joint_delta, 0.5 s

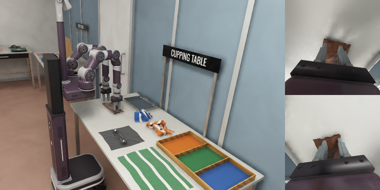R joints -16 38 42 97 0 2 -75, 357 -104 52, 0 0 -100, -100 -2 0, 36. L joints -12 36 46 97 0 1 -78, 354 127 49, 0 0 -100, 100 1 0, 36. Torso joints 802. Base. Camera -451 -1715 885, 52 77 -36, 84 -54 6

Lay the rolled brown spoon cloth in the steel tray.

R498505506501503490498500 L499506506498503491499500 B500500500
